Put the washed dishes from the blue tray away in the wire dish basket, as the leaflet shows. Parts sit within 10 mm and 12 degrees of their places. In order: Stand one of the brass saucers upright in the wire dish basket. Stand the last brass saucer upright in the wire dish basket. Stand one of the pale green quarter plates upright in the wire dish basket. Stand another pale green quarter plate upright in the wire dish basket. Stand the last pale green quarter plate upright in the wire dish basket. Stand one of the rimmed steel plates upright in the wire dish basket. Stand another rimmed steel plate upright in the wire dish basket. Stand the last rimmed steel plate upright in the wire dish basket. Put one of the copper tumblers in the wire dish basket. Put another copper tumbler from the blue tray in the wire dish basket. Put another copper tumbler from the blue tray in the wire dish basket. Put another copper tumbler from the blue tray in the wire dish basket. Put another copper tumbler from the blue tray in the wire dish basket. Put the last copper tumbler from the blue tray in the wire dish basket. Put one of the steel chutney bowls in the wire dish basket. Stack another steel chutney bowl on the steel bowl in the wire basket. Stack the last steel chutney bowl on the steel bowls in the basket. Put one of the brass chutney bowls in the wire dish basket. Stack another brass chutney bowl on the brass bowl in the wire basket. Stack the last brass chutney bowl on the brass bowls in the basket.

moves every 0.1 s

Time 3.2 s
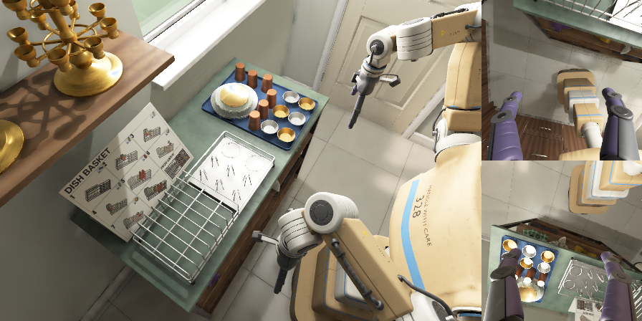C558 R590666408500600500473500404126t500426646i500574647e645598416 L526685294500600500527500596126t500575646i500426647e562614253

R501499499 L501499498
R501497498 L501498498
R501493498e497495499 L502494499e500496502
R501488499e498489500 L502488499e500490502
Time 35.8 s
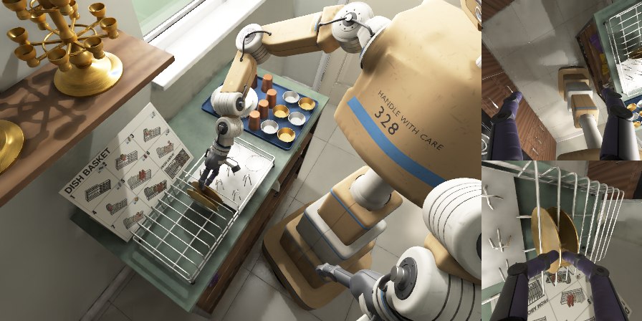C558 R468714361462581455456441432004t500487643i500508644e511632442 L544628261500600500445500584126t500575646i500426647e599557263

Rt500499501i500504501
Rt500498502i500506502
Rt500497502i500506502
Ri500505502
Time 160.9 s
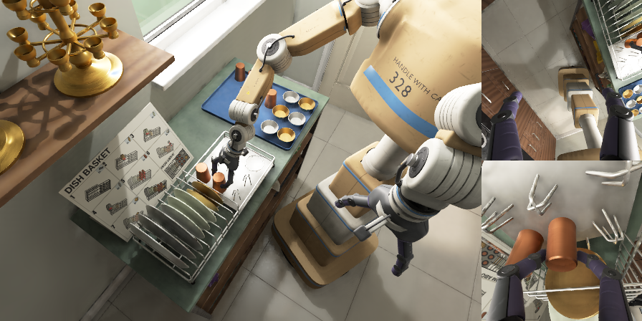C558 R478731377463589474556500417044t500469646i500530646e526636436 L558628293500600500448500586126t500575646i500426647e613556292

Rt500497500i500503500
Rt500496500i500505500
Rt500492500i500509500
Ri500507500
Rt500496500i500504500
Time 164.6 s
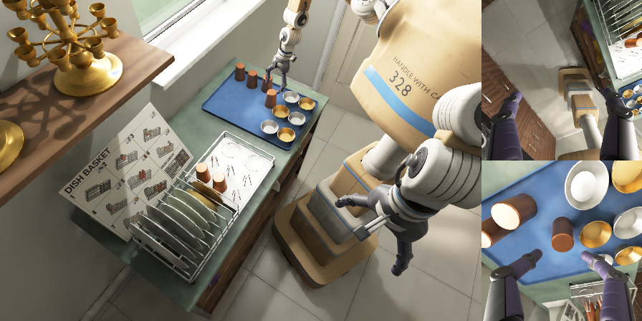C558 R537722493480597486557500418062t500460646i500539646e558598510 L558628293500600500448500586126t500575646i500426647e613557292

hold
hold
hold
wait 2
R501499499
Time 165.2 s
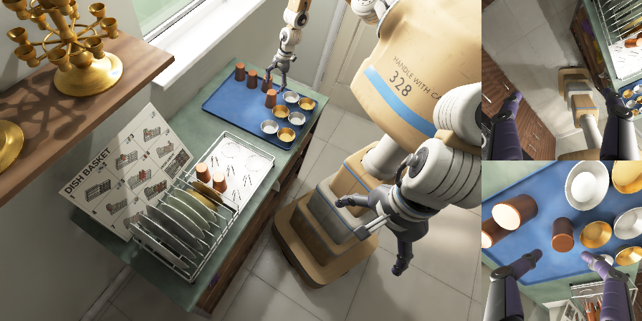C558 R536722493480597487557500418062t500460646i500539646e558598510 L558628293500600500448500586126t500575646i500426647e613557292

R501499498
hold
hold
hold
R501508500
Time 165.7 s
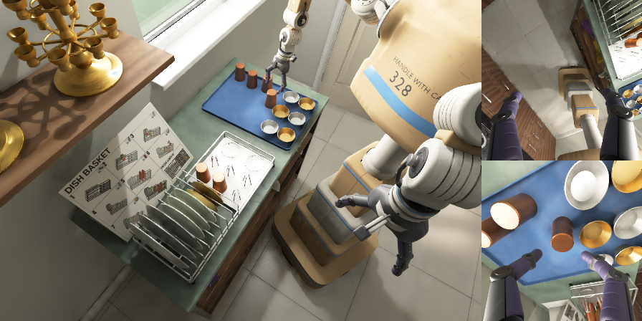C558 R536722493480597486557500418062t500460646i500539646e558598510 L558628293500600500448500586126t500575646i500426647e613557292

R501518499
R501523498500500499500
R501523499
R501518499500500500500
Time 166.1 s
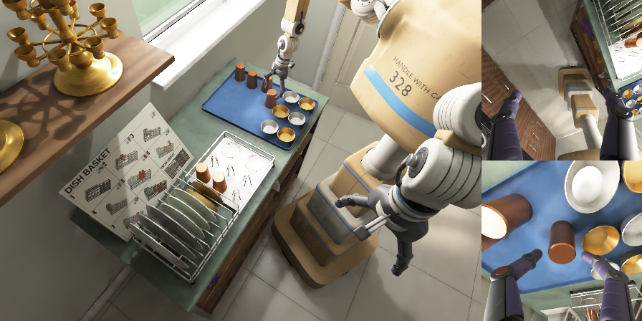C558 R536731492481597486557500418062t500460646i500539646e553607507 L558628293500600500448500586126t500575646i500426647e613557292

R501511499
R502504500
hold
hold
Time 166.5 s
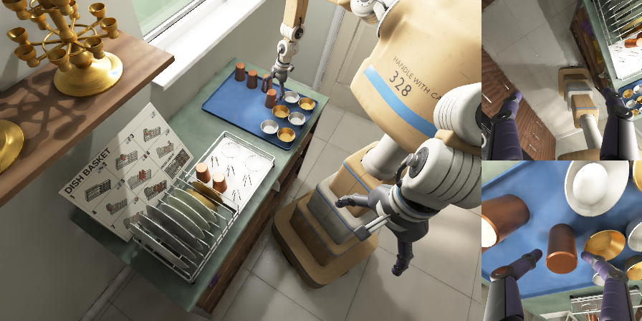C558 R536735492480597486557500418062t500460646i500539646e551610505 L558628293500600500448500586126t500575646i500426647e613557292

Rt500506500i500494500
Rt500512500i500488500
Rt500512500i500488500
Rt500504499i500494499
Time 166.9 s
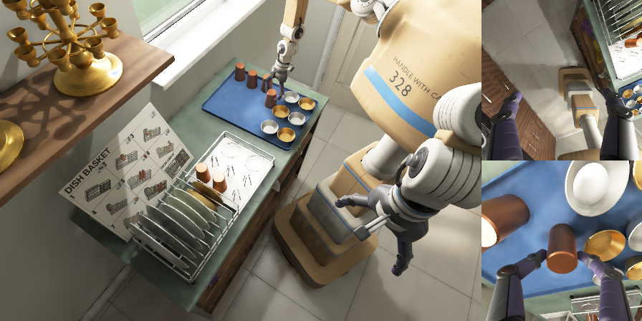C558 R536735492480597486557500418045t500470646i500531647e551610505 L558628293500600500448500586126t500575646i500426647e613557292

Rt500513496i500480494
Rt500524491i500464485
Rt500530488i500457480
hold
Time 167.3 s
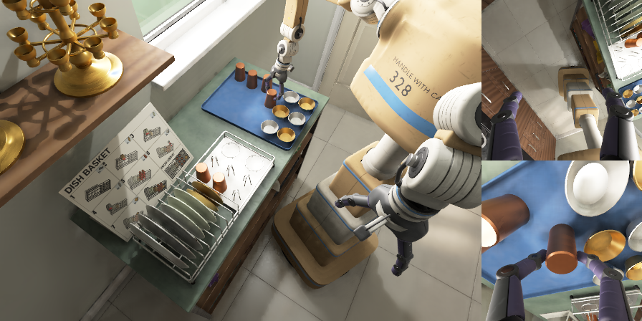C558 R536735492480597486557500418041t500471645i500529646e551610505 L558628293500600500448500586126t500575646i500426647e613557292

Rt500531488i500458480
Rt500530489i500458481
hold
R501497499t500528489i500459482
R501488499
R500478497
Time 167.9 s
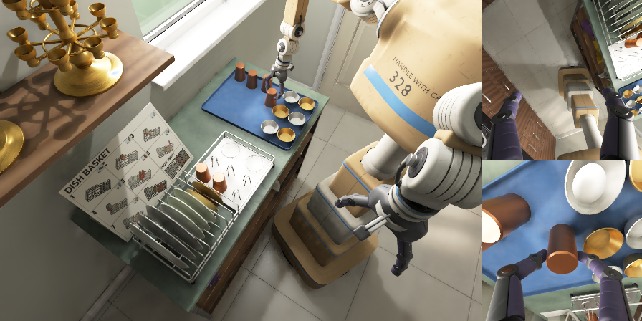C558 R536732492480597486557500418041t500472645i500529646e552609506 L558628293500600500448500586126t500575646i500426647e613557292

R498471487t500527490i500460482
R493468475i500460483
R489475462
R486485453
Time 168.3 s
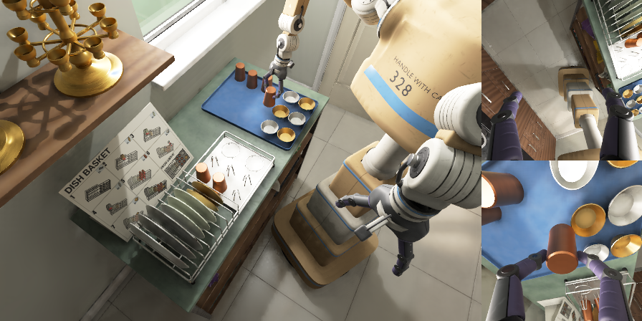C558 R532721479480597486557500418041t500472645i500529646e556600509 L558628293500600500448500586126t500575646i500426647e613557292

R484492448
R485493448
R485493447
R485493448
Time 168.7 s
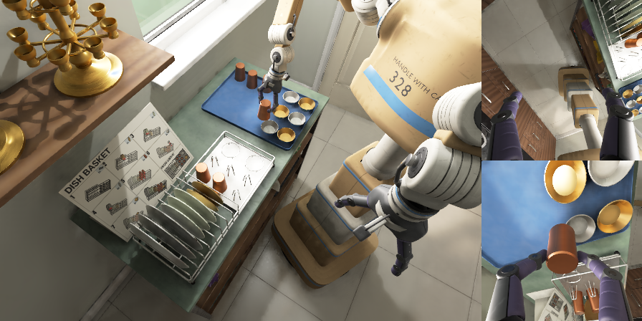C558 R525719457480597486557500418041t500472645i500529646e549607504 L558628293500600500448500586126t500575646i500426647e613557292

R485493448
R485493448
R485493448e469519465
R485493449e469515461
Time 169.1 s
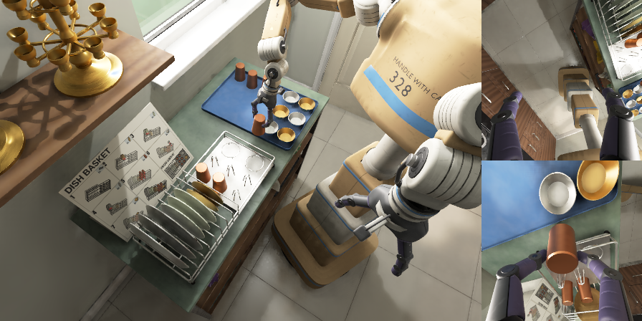C558 R517716435480597486557500418041t500472645i500529646e537616493 L558628293500600500448500586126t500575646i500426647e613557292

R484492449e471514457
R486493449e474512455
R485493447
R485492448
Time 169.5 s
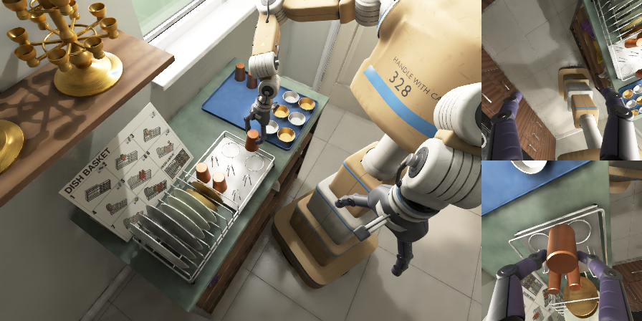C558 R510714413481597486557500418041t500472645i500529646e526621474 L558628293500600500448500586126t500575646i500426647e613556292

R486492448
R486492448
R485493449
R485493449
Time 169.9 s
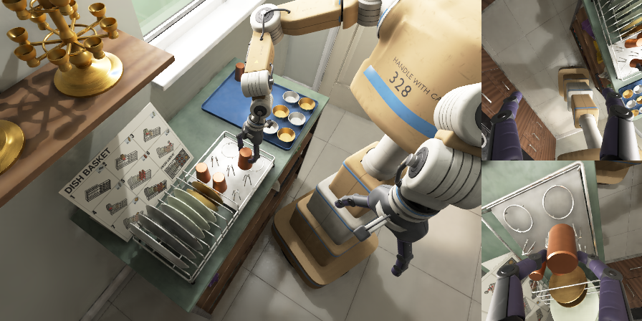C558 R503712390481597486557499418041t500472645i500529646e521623452 L558628293500600500448500586126t500575646i500426647e613556292

R486492449
R486492450
R488495456
R490499465
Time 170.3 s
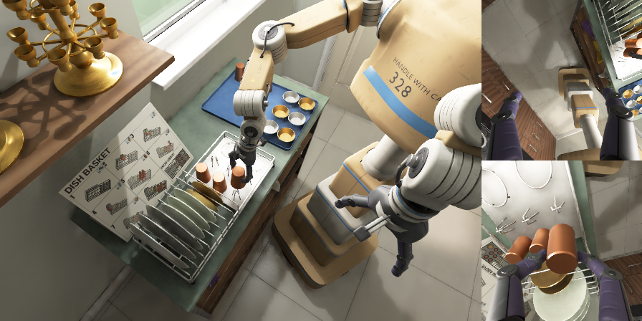C558 R496710370481597486557499418041t500472645i500529646e521623430 L558628292500600500448500586126t500575646i500426647e613556292

R494505479
R498509492
R501506500
hold
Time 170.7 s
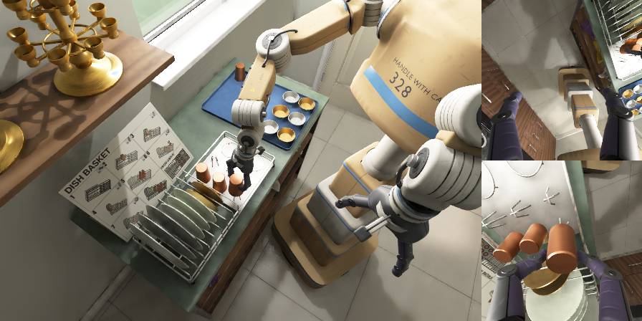C558 R495713366481597486557500418041t500472645i500529646e524624423 L558628293500600500448500586126t500575646i500426647e613556292

R502499501
hold
hold
hold
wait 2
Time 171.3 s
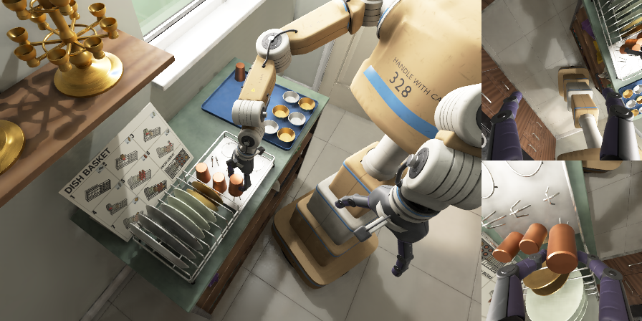C558 R495714366480597486557500418041t500472645i500529646e524624423 L558628293500600500448500586126t500575646i500426647e613556292

R502498502
hold
R502498502
hold
hold
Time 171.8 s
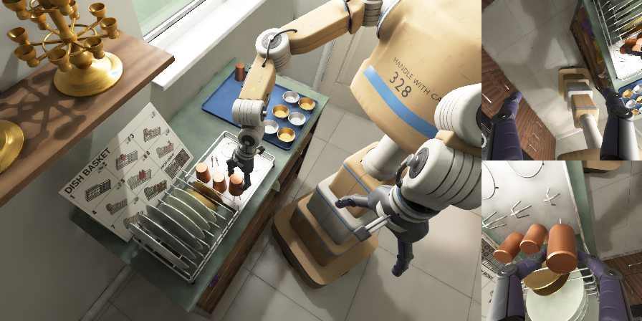C558 R495714366480597486557500418041t500472645i500529646e524624424 L558628293500600500448500586126t500575646i500426647e613556292

R501507501
R501517500
R502524500
R502526500
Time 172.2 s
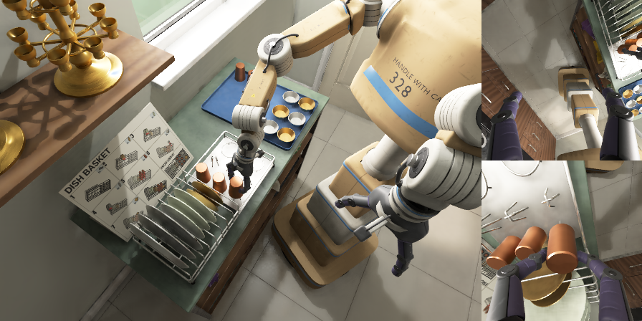C558 R495721366481597486557500418041t500472645i500529646e526628421 L558628293500600500448500586126t500575646i500426647e613556292

R502525501
R501519500
R501512500
R502506501t500520494i500469489
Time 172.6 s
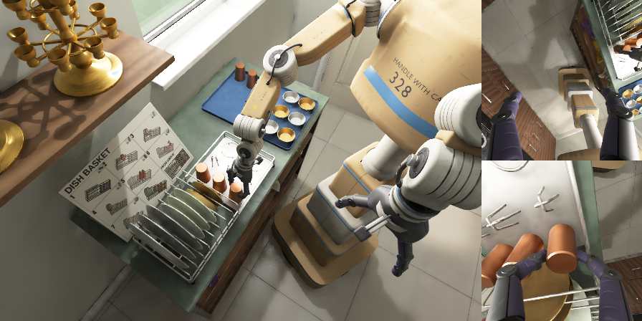C558 R495730366481597486557500418041t500472645i500529646e530633417 L558628293500600500448500586126t500575646i500426647e613556292

R502501501t500507499i500489498
Rt500499500i500501500
R502499502t500497500i500503500
Rt500496500i500505500
